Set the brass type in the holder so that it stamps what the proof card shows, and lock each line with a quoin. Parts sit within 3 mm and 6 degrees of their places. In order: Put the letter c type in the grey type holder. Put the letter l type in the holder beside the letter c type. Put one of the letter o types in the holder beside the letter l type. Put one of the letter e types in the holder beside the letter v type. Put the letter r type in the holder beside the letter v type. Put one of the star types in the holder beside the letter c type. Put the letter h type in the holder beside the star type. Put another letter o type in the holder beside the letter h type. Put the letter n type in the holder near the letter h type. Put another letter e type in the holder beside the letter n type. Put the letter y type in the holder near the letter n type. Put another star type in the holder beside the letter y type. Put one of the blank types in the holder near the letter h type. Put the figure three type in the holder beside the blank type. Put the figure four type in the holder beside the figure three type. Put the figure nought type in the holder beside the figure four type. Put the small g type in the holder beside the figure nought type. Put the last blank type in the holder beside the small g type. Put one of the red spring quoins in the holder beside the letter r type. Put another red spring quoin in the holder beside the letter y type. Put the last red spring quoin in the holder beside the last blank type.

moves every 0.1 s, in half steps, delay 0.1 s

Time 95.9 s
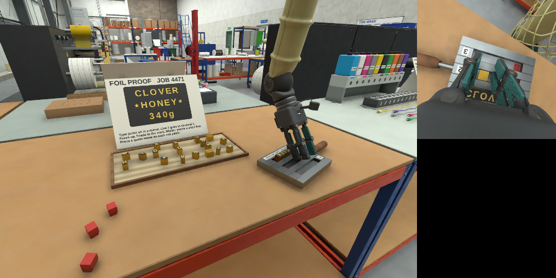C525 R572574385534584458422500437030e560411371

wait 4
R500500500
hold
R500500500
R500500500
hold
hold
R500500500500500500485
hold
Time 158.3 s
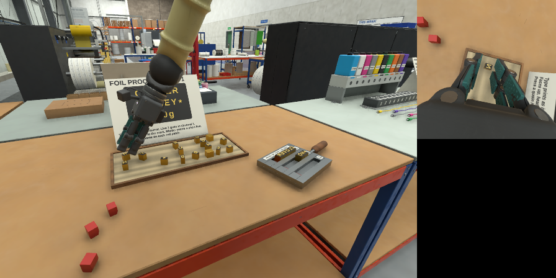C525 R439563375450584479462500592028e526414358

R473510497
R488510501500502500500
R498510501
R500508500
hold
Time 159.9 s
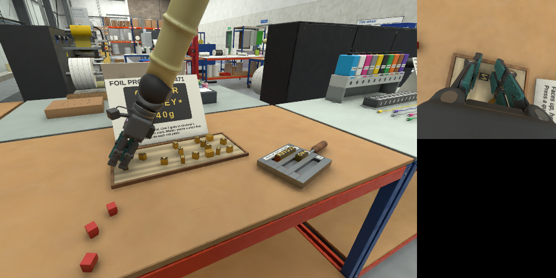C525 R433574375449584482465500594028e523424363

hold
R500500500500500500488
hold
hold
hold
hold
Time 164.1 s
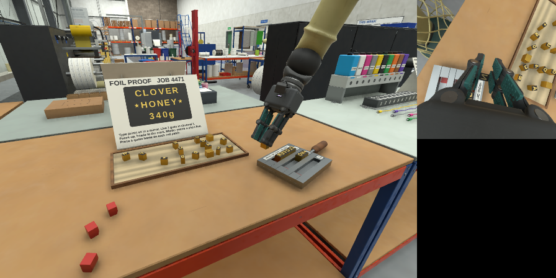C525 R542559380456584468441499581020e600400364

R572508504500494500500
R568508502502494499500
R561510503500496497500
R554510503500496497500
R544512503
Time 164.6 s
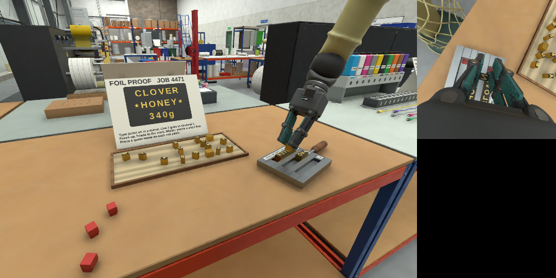C525 R559561380457584466438499578020e608401363

R528520502500498500500
R511526502
R501522502
R498514501
R499506498
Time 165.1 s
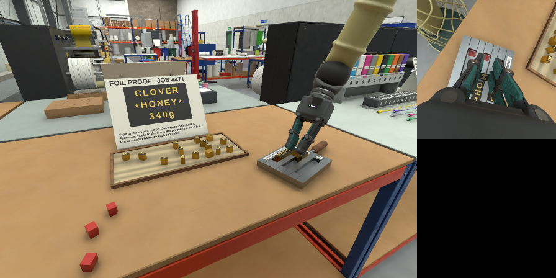C525 R564567381457584466437500577020e611405366

hold
hold
hold
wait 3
R497498500
hold
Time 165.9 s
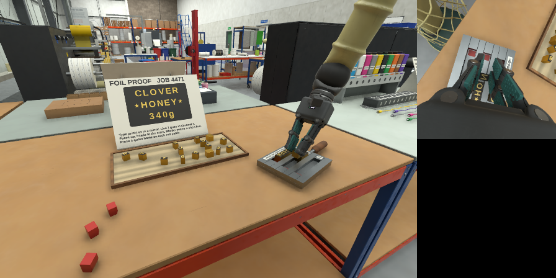C525 R564567381457584466437499577020e612406367

hold
hold
R502502499
R504506499
R506508501
R506508501
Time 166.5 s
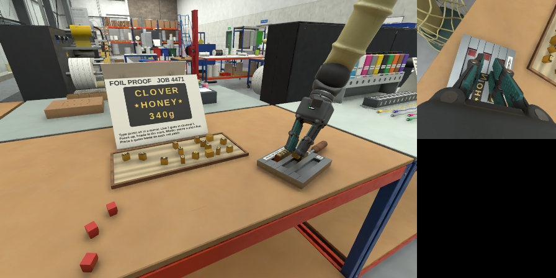C525 R564568381457584466437499577020e612407368

R507508500
R504508499
R502508499
R499506498
R499506498
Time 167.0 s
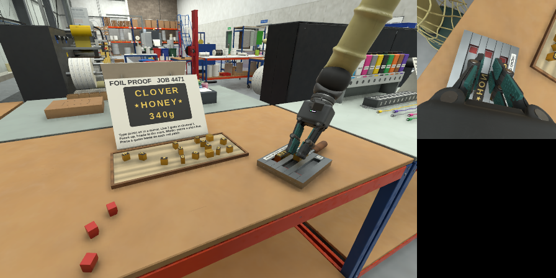C525 R566570381457584466437499577020e613408369

R499504498
R502504499
R502504499
R502504499
R502502499
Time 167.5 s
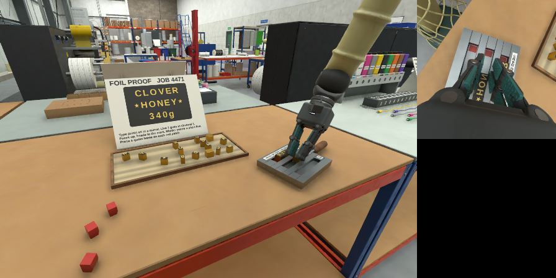C525 R565572382457584466437499577020e613410370

hold
hold
R502500499500500500515
R502500499500500500508
hold
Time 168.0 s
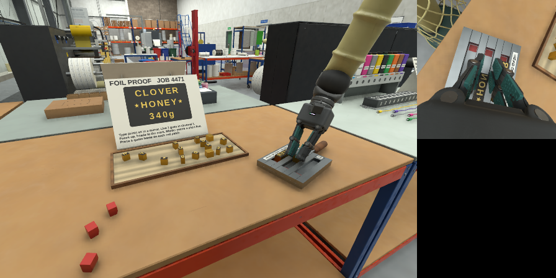C525 R566572382457584466437499578032e614410370

R499502498
R497500500
R499494498
R499484498
R499468498
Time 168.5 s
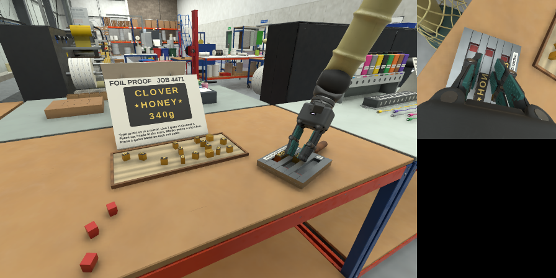C525 R566571382457584466437499578028e613409369

R499462498
R499476498
hold
hold
hold
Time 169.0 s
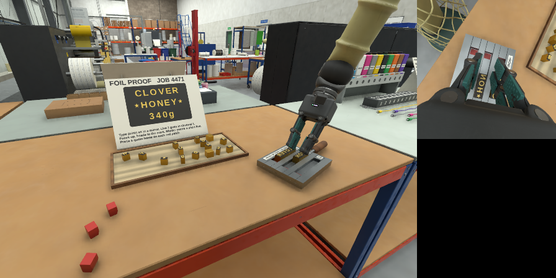C525 R566566382457584466437499578028e613404366

R480492502
R460484507
R445484513
R437486516
R432484519500502500500
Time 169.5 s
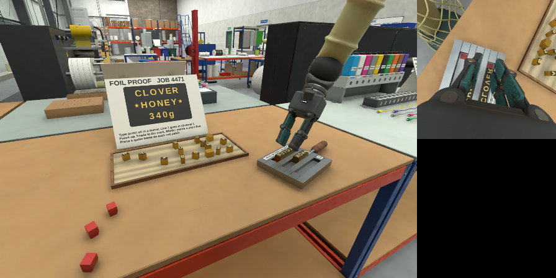C525 R555563384458584466437499577028e605403366

R428484520
R422486522
R418490523
R413490523500502500500
R410492523
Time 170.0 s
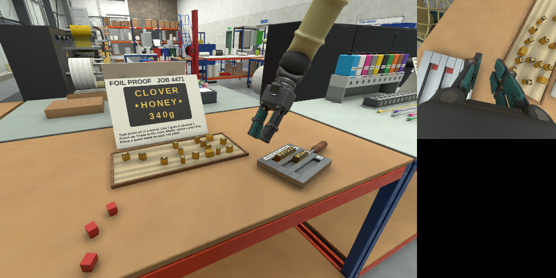C525 R533560390458584466438500578028e589403368

R408494523501502502500
R405496522501502502500
R405498522
R405498522501502502500
R408500523
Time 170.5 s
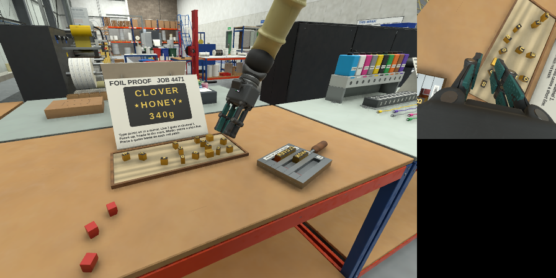C525 R507559396457584467438500579028e571406369

R412502525
R413506526501502502500
R416508527
R419508524500502500500
R425508522
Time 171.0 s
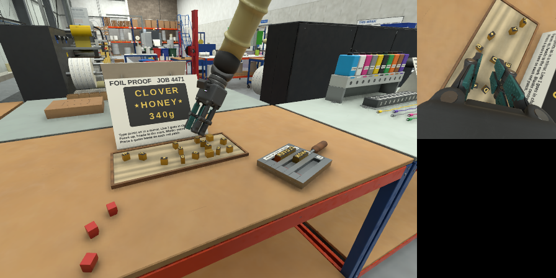C525 R484560403457584467439500579028e554413371

R430510516501502502500
R437512516
R445514516501502502500
R455514513
R476512508
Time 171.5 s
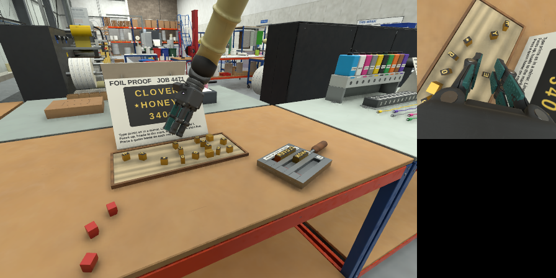C525 R468564407456584467440500580028e544419371

R494512502
R500508500
R500506500
hold
hold
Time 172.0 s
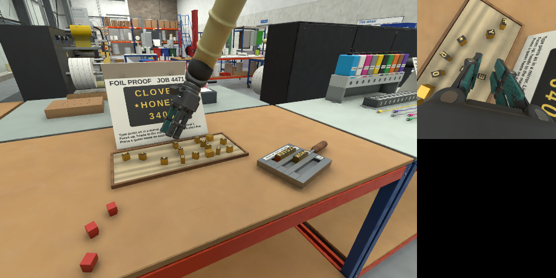C525 R466566408456584468440500580028e541423372

hold
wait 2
R500508497500504500500
R502516496500506500500
R502522499
R500526500
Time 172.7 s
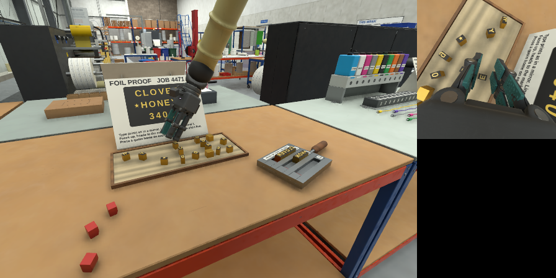C525 R467568408455584469442500581028e542423373

R499524498
R499518498
R499510498
hold
hold
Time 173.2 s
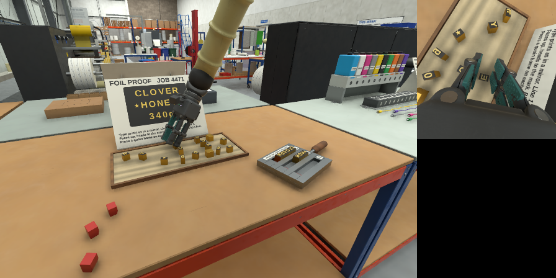C525 R466574407455584469442500582028e541427375

hold
R502500499500500500488
hold
hold
hold
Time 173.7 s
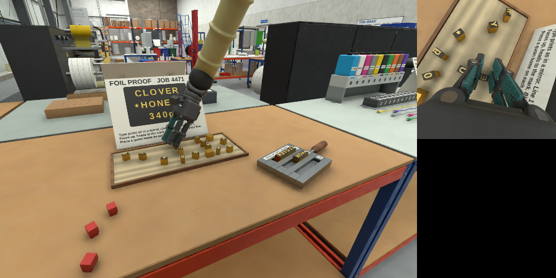C525 R467574407455584469442499582020e541427375

hold
R500500500500500500495
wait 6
R500496500
R502488499
R502478499
R499468498
R497464500
R503464500
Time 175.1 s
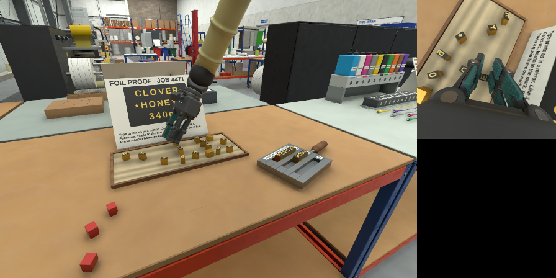C525 R467570407455584469442499582020e542424374

R521472492
R541476485
R558480480500498500500e536466491
R568480481
R571484476499498498500
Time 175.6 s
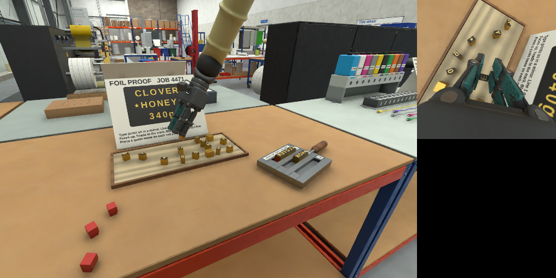C525 R477562404455584469442499581020e551414371

R576484472499498498500
R583486472
R588488471499496498500
R590492471
R593494472
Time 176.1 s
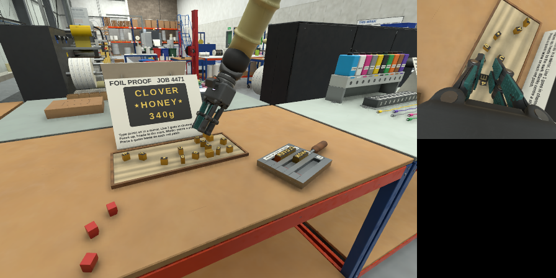C525 R497558398456584468441499581020e565407369

R595496471500496500500
R596496470
R596498470
R595502468499498498500
R594504469499496498500
